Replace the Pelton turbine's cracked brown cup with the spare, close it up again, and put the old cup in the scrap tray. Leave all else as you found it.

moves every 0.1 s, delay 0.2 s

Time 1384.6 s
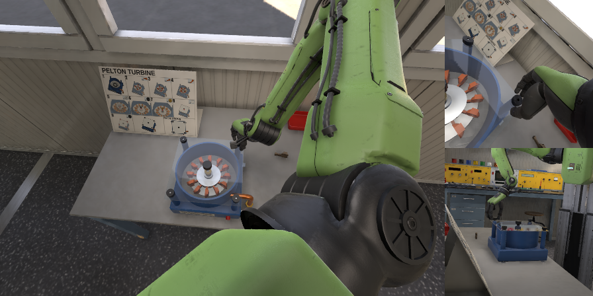C557 R515644349500600500472500596039t514520624i523574625m506574626r490541560e556532341 E463557

R499500500499495499500
R499500501498491498500r500500502
R500500500497488498500
R501500500497486499500m501500500
R501499500497485500500
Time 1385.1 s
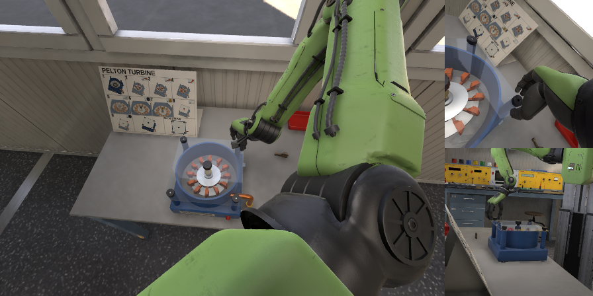C557 R515644349502600498464503593040t514519624i523574625m506575626r490540566e560531339 E463557

R500499500498485501500
R500499500499485502500
R500499500500485502500
R500500499501484502500
R501500499502484502500
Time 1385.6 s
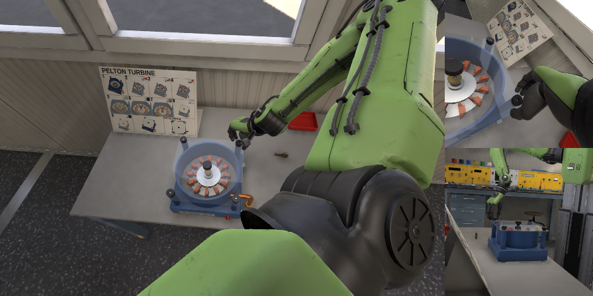C557 R515644349502600495440505580040t514519624i524574625m507574626r490540566e575535333 E463557

R500500500503484502500
R500501500504483501500
R499502499503483500500
R499501499502483500500
R499501500500483501500
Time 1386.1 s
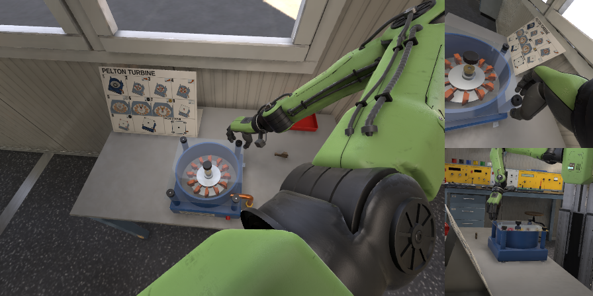C557 R515645348500600500418500558040t514519624i524574625m507574626r490540566e583540328 E463557

R500501500498483501500
R501500500498483501500
R500498500499483500500
R500498500500483499500
R500498499502483498500
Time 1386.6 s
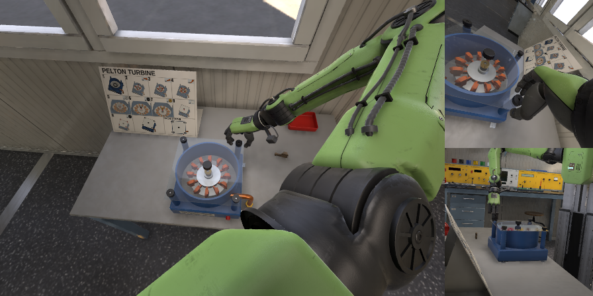C557 R515645348499600499405499530040t514519624i524574625m507574626r490540566e581538329 E463557

R499498499503483497500
R499498499503483497500
R500499500502484497500
R500500500502485497500
R500500500502485497500
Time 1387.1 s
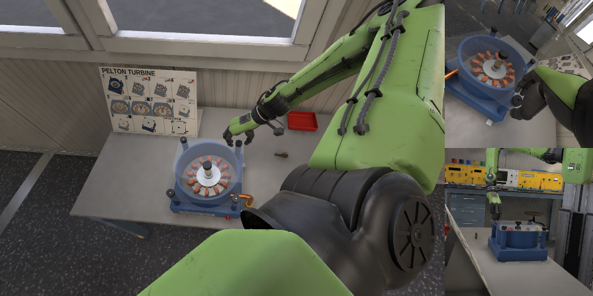C557 R515644348502600503400502502040t514519624i524574625m507574626r490540566e575534332 E463557

R499499500502485497500
R499499499501486497500
R499500499501487497500
R500500499500487498500
R500499499500488498500
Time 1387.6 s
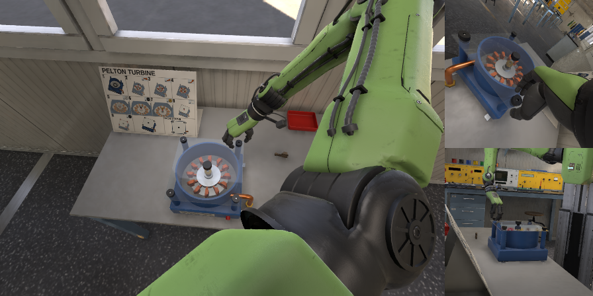C557 R516644348507600507404508472040t514519624i524574625m507574626r490540566e565530337 E463557

R500500500500493499500
R499500500
hold
Rt501505500i500496500m500495500
Ri500495500m500494500
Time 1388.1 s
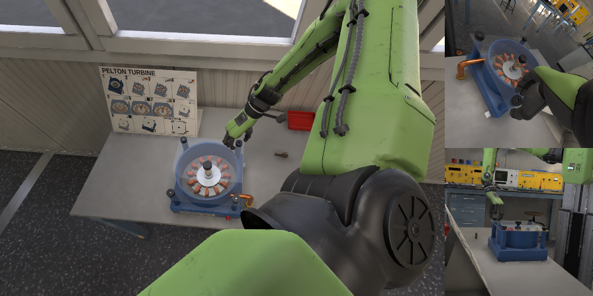C557 R516644348508599509409510460040t514519624i524574625m507574626r490540566e561529338 E463557

R500500500t500505500i500495500m500494500
Rt500504500i500495500m500494500
Rt500504500i500495500m500494500
Rt500504500i500495500m500494500
Rt500505500i500495500m500494500
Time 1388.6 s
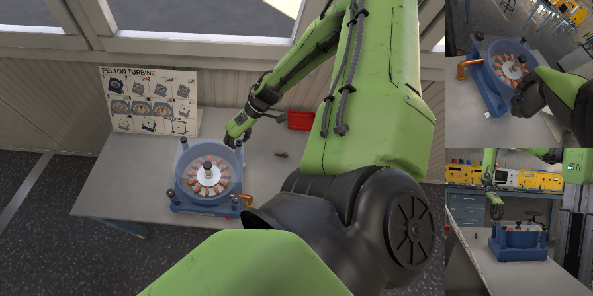C557 R516644348508599509409510460026t515525624i524567625m507566626r490540566e561529338 E463557

Rt500502500i500495500m500499500
Rt500504499i500498499m499497498
R501500500500505500500t501512497i499495498m499493497r500500498
R501500501500510501500t502520494i499492497m499490496r500500497
R501500501500512502500t502515496i499493498m500492497
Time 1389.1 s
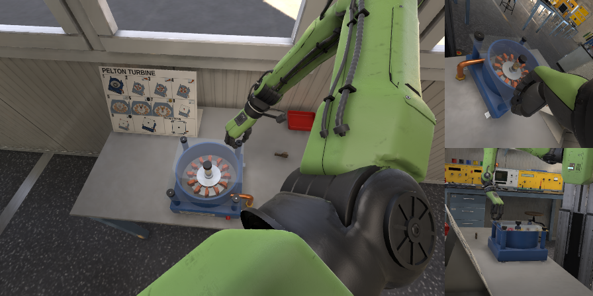C557 R516644348508599509409510460020t515528625i524563626m506563626r490540566e561529338 E463557

R500500500499513503500t502515496i499492498m500491497r500500497
R500500500499514503500i498491497m500490496r500500497
R500500501499515502500t502517494i498491497m500489495
R501500501498515502500t502515496i498493498m500491497r500500497
R501500501498516503500t502515495i498492497m499491496
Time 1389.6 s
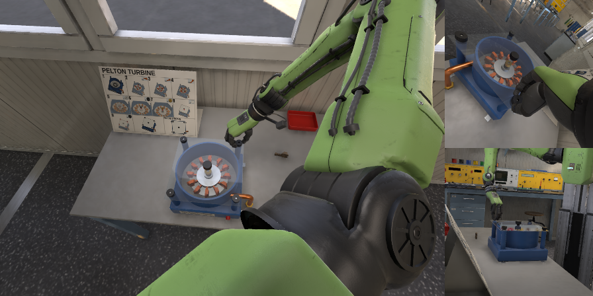C557 R515644348505600506402506483018t515530624i524562625m506562626r490540561e569531336 E463557

R500501501498516503500t502517495i498490497m499489496r500501497
R500501501498516503500t501514496i499492498m499491497
R500501501497517503500r500501498
R500502501498517503500t501515495i499491497m500491496r500501498
R500503500499517502500t501518495m500491496
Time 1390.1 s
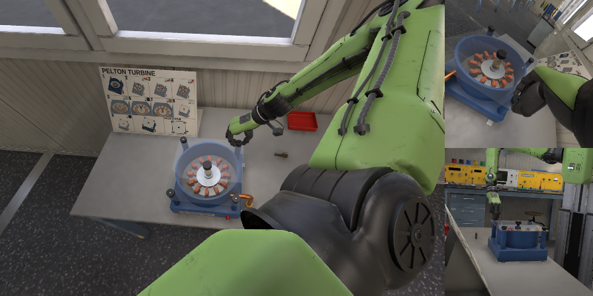C557 R515644348501600500401501515018t515529624i524562625m506561626r490542557e578536331 E463557

R500503500500517501500t502520493i498490496m500490495r500501499
R500503500501518500500t502522493i498491497
R501502499502518499500
R501501499501517499500
R501500500499517500500
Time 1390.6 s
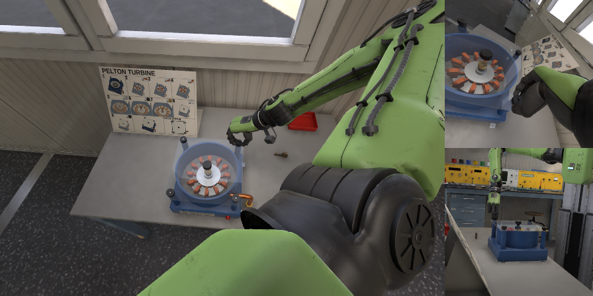C557 R515645349500600501411500545017t514529624i524561625m507561625r490543555e583540328 E463557

R501500500497517500500
R501500500496517500500
R501500500496517499500
R500500500497516498500
R500500500498516497500
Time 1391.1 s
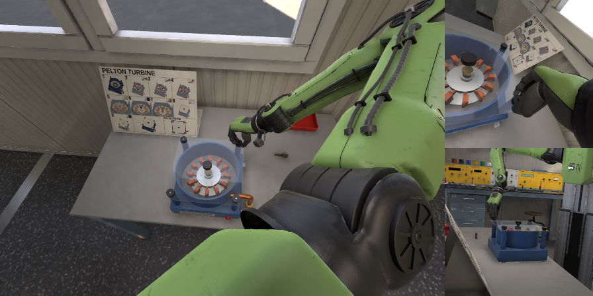C557 R515644349500600496429503571017t514530624i524562625m507561625r490543555e580538330 E463557

R500500500499516497500t503518495m499491497
R500500500500515498500t503516495i498492497m499492497
R500500500501515498500t503515496i498493498
R500500499502514499500
R499500499503513500500t501515496m500493498
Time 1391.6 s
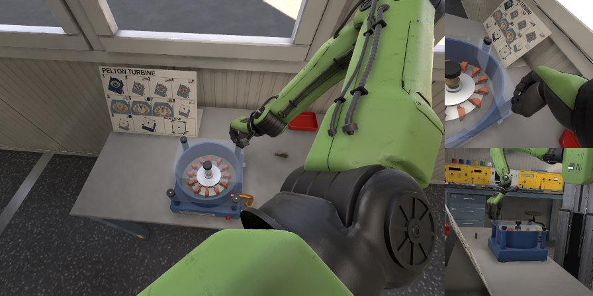C557 R515644349502600495452506588018t516529624i524562625m506561625r490543555e566532337 E463557

R500501499503513501500
R500501499503512502500
R500501499502507502500
hold
Rt502517494i499491497m500492496
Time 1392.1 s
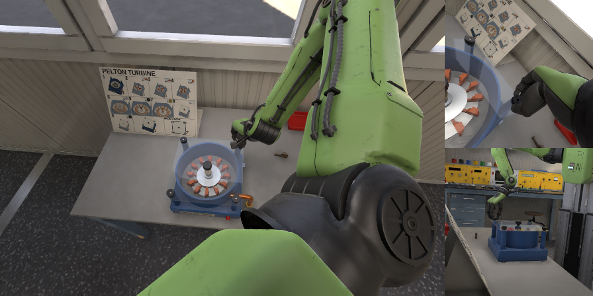C557 R515645349500600499472501596018t515529624i523562625m506561626r490543555e555532341 E463557

R500501500500500500500t502520494m500491496
Rt502521493i498489497m500490496
Rt502519494i498490497m500491496
Rt501515495i498492497m500493497
Rt500505499i500497499m500497499
Rt500499500i500501500m500501500
Rt500498500i500502500m500502500
Rt500497500i500504500m500503500
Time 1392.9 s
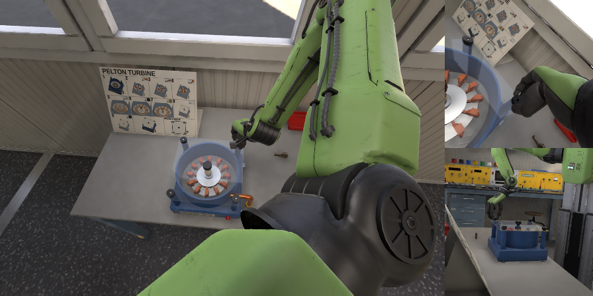C557 R515645349500600499472501596020t515528624i524563625m506562625r490543555e554532341 E463557

Rt500496500i500504500m500504500
Rt500492500i500510500m500512500r500498505
Rt500494500m500510500r500497506
Rm500506500r500497507
Rr500500506
R500500500500499500500
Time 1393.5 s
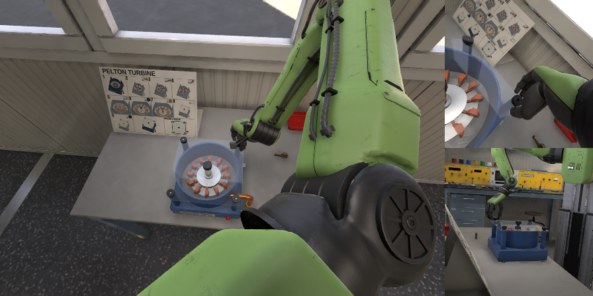C557 R515645349500600499472501596037t515521624i524572625m506573625r490541559e554532341 E463557

R499500500499495499500
R499499500498490498500r500500501
R500499500498488498500
R500500500497487499500
R500500501497486501500
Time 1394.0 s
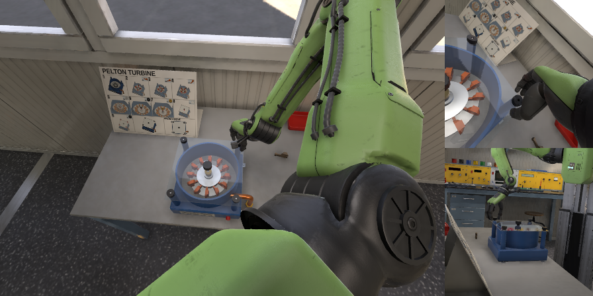C557 R515645349502600497463504593040t515519624i524574625m506574625r490540566e559531340 E463557

R500499501498485502500
R500499500500485502500
R500499499501484502500
R500499500501484503500
R500500500502484503500
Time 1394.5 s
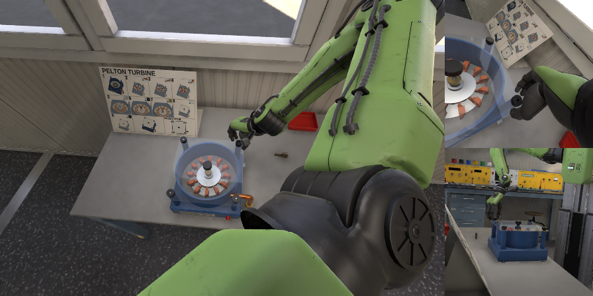C557 R515644349502600494440506580040t515519624i524574625m506574625r490540566e574535333 E463557

R500501499503483502500
R500501499504483501500
R500502499504483500500
R500502500502483500500
R500502500500483500500
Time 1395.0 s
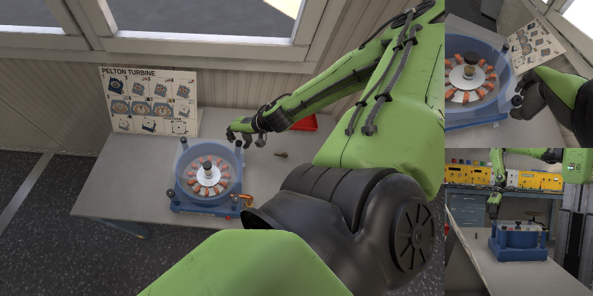C557 R515644348500600499420501560040t515519624i524574625m506574625r490540566e583540328 E463557

R500501501498483501500
R500500500498483501500
R500499500499483500500
R500499499500483499500
R500498499502483498500
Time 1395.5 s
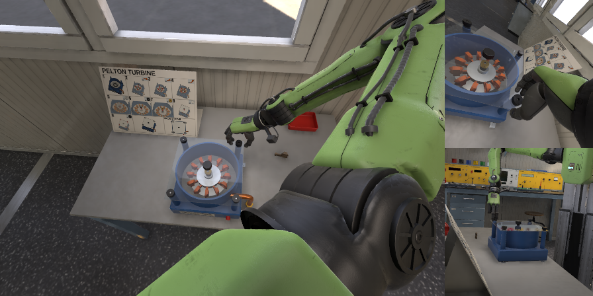C557 R515645348499600499404499529040t515519624i524574625m506574625r490540566e581538329 E463557

R499498499503483497500
R499498499502484497500
R499499500502484497500
R499500500502484497500
R499500499502485497500
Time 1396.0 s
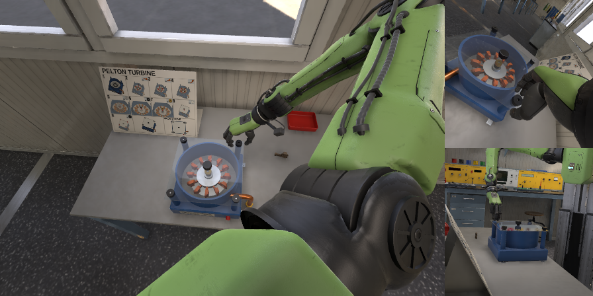C557 R516644348503600503400503499040t515519624i524574625m506574625r490540566e574534333 E463557

R499499500502486497500
R500499500501486497500
R500499499501486498500
R499500500501487498500
R499499500500489498500
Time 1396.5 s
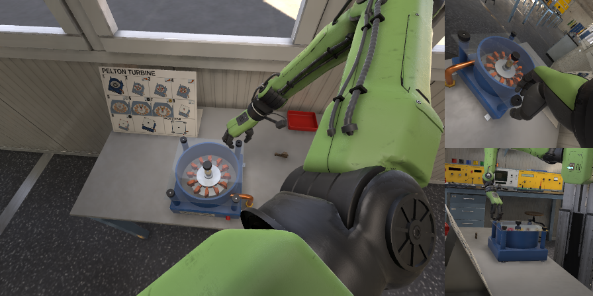C557 R516644348507599507404509472040t515519624i524574625m506574625r490540566e565530337 E463557

R499500500500493499500
R500500500
hold
Rt500504500i500496500m500495500
Rt500505500i500495500
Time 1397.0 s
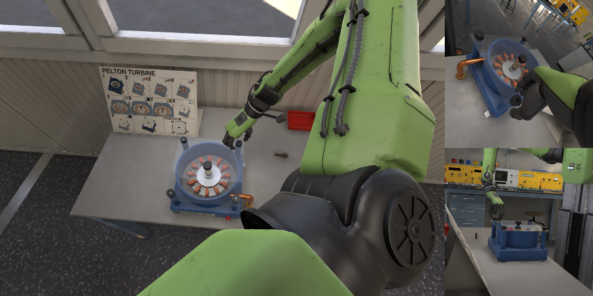C557 R516644348508599509409511459040t515519624i524574625m506574625r490540566e561529338 E463557

Ri500495500m500495500
Rt500504500i500495500m500495500
Rt500504500i500495500m500495500
Rt500504500i500495500m500495500
Rt500504500i500495500m500494500
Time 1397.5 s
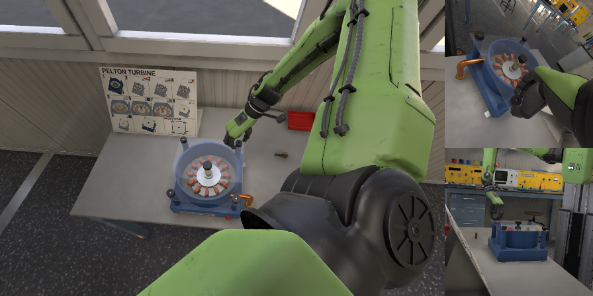C557 R516644348507599509409511460027t515525624i524567625m506567626r490540566e561529338 E463557

Rt500504500i500497500m500494500
Rt500503499m500498499
R500500500500505500500t501511497i499495498m500495497r500500498
R501501500499510501500t502519494i498491497m500492495r500500497
R501500500499513502500t502521493i498490496m499490495
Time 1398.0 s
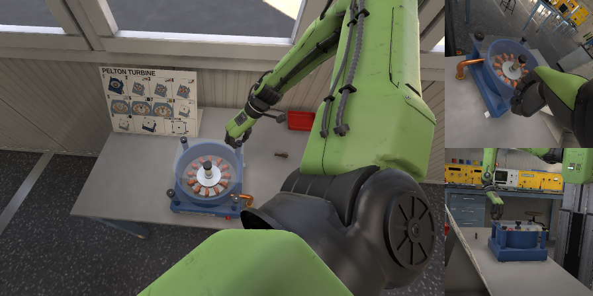C557 R516644348508599509408511462020t515528624i524563626m506563626r490540565e562529338 E463557

R501500500499514502500i498489497m499489496r500500497
R500500500499514502500t503520494r500500497
R500500500499514503500
R500501500499515503500t504520494r500500497
R501501500498516503500
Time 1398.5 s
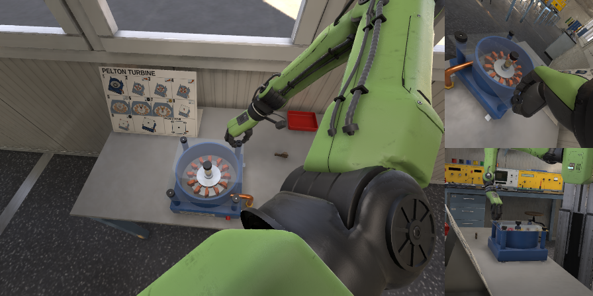C557 R516644348505600505401506485018t514530624i524563626m506562625r490540560e570532335 E463557

R501501500497516503500
R500501500497516503500r500501498
R500502500498517503500
R500502500498517503500
R500503500499517502500r500501499
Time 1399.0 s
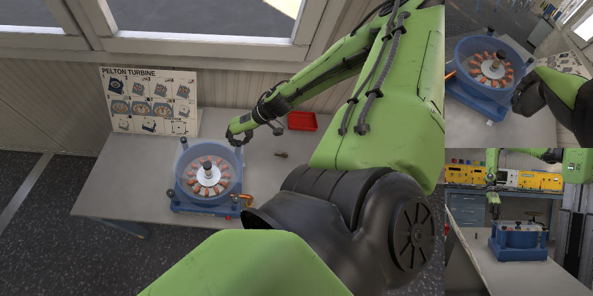C557 R515644348501600500401501515018t514530624i524563626m506562625r490541557e578536331 E463557

R500503499500517500500
R499503499501517499500
R500502499502518499500
R501501499501518500500m500492497r499501499
R501500499499517500500
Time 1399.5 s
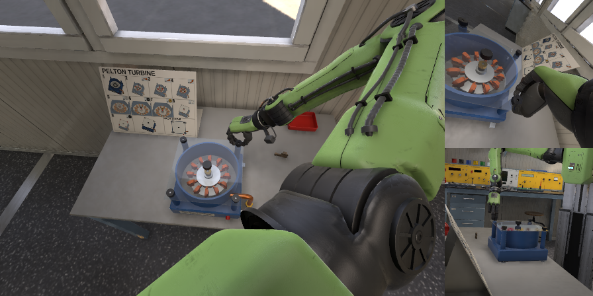C557 R515644349500600501411500545017t514529624i523561625m506560625r490542556e582539328 E463557

R501500499497517500500
R501500499496517500500
R501500499496517499500
R500500499497516498500t505522493
R500500499498516497500
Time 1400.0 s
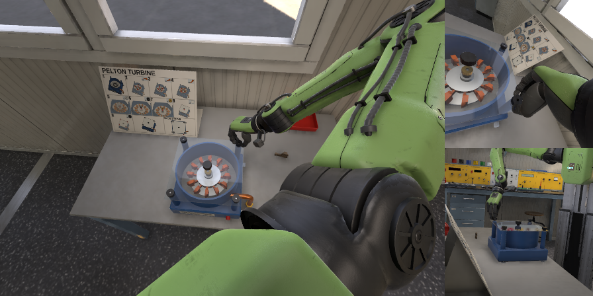C557 R515644349500600497429503571018t514529624i524562625m506561625r489543555e580538330 E463557

R499500499499516497500
R499500499500515498500
R499501499501515498500
R500501499502514499500
R499501499502514500500
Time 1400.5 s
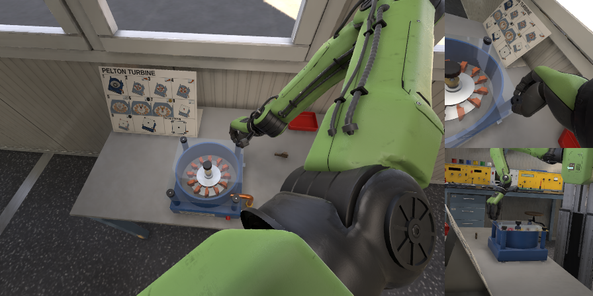C557 R515644349503600496452505588018t515529624i524563625m506561625r489543555e566532337 E463557

R500501499502513501500
R500501499502512502500
hold
R499501499501502500500
hold
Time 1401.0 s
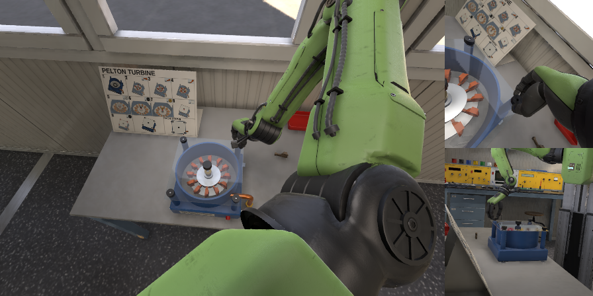C557 R515644349500600499472501596018t514529624i524562625m506561625r489543555e557532341 E463557

hold
Rt504516495i499492497m500493497
Rt501505499i500497499m500498499
Rt500499500i500501500m500501500
Rt500498500i500502500m500502500
Rt500497500i499503500m500503500
Rt500496500i500504500m500504500
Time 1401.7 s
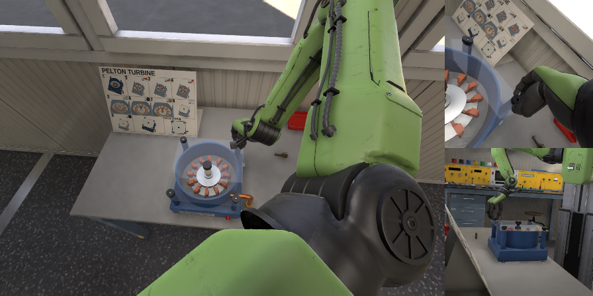C557 R515644349500600500472500596020t514528624i524564626m506563625r489543555e555532341 E463557

R500500500500500500500t501491500i500509500m500512500r500498504
Rt501494500m500509500r501497506
Rr501498508
hold
R500500500500499500500r500500504
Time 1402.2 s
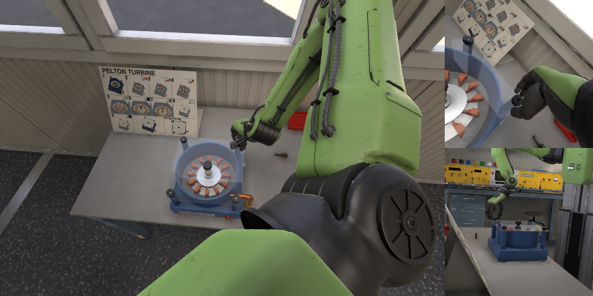C557 R515644349500600500472500596038t515520624i524572625m506573625r490541559e555532341 E463557

R499500501499495499500
R499499501498490498500r500500502
R500499501497488498500
R500500500497487499500
R500500500497486500500
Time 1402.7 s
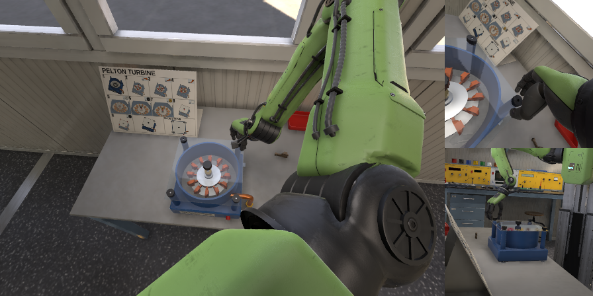C557 R515644349502600498463503593040t515520624i524574625m506574625r490540566e561531339 E463557

R500499500498485501500
R500499500499485502500
R501499500500485503500
R501500499501484503500
R500500499502483502500
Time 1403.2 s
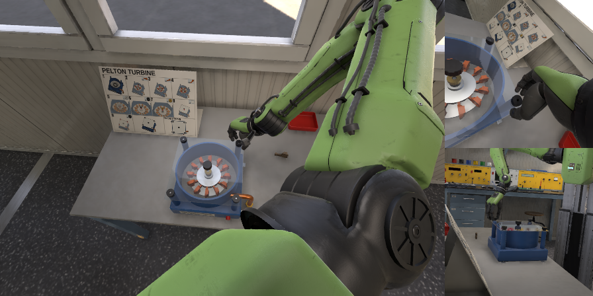C557 R515644349502600495440506580040t515520624i524574625m506574625r490540566e575535333 E463557

R500500499503483501500
R500501499504483501500
R499501499503483500500
R499502499502483500500
R500501500500483501500
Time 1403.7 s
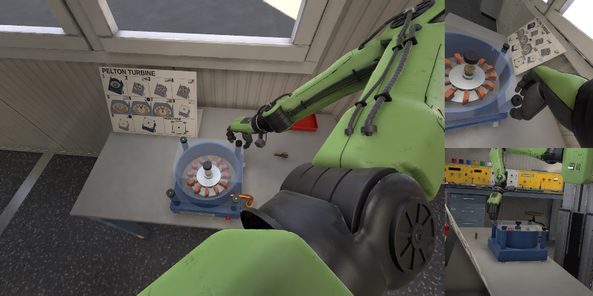C557 R515645348500600500418500558040t515520624i524574625m506574625r490540566e584540327 E463557

R500501501498483501500
R500500501498483501500
R500499500499483500500
R500498499501483499500
R500498499502483498500
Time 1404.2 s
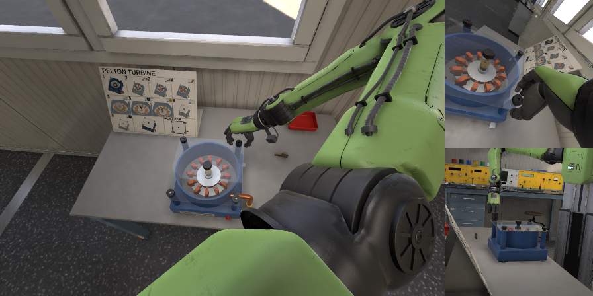C557 R515645348499600499404499529040t515520624i524574625m506574625r490540566e581538329 E463557

R500498499502484497500
R499498500502484497500
R499499500502484497500
R500500500502484497500
R500500499502485497500
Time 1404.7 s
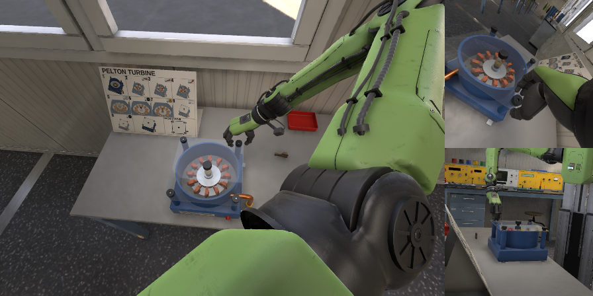C557 R515644348503600503400503499040t515520624i524574625m506574625r490540566e574534333 E463557

R499499500502485497500
R499499499501486497500
R499500499501486498500
R499500500501487498500
R499499500500489498500
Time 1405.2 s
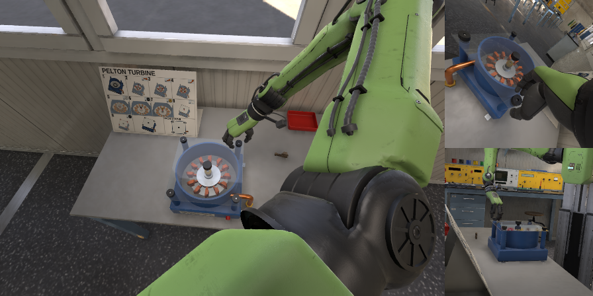C557 R516644348507600507404509472040t515520624i524574625m506574625r490540566e565530337 E463557

R500500500500493499500
R500500500
hold
Rt500504500i500496500m500496500
Rt500505500i500495500m500495500
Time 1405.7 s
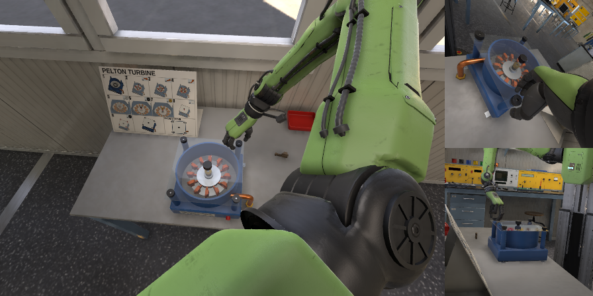C557 R516644348508599509409511459040t515520624i524574625m506574625r490540566e561529338 E463557

Ri500495500m500495500
Rt500504500i500495500m500495500
Rt500504500i500495500m500495500
Rt500504500i500495500m500495500
Rt500504500i500495500m500495500
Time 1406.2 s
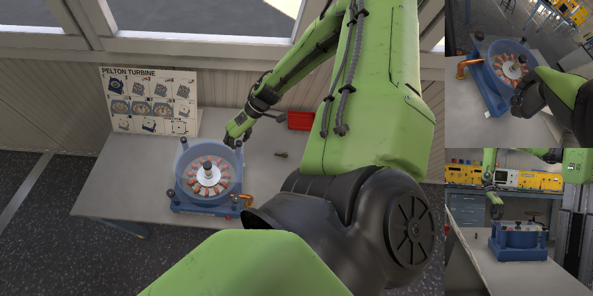C557 R516644348508599509409511459027t515525624i524567625m506567625r490540566e561529338 E463557

Rt500504500i500494500m500495500
Rt500504499i499497499m500498499
Rt501512496i499495497m500495497r500500498
Rt502520493i498491496m499492495r500500497
Rt502521493m499491496
R500500500500501500500i498489497m499490496r500500497
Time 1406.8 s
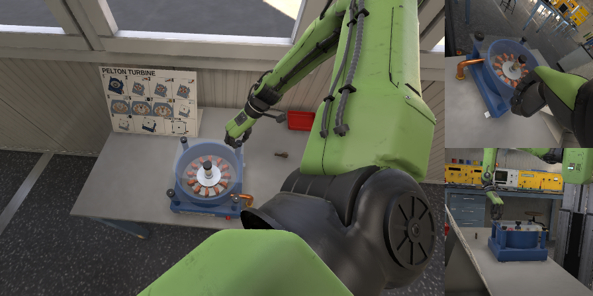C557 R516644348508599509409511460020t515529624i524563625m506563625r490540565e561529338 E463557

R500500500500505500500r500500497
R500500500500509501500t501519494
R500500500499512502500r500500497
R500500501499514502500
R500500501499515502500
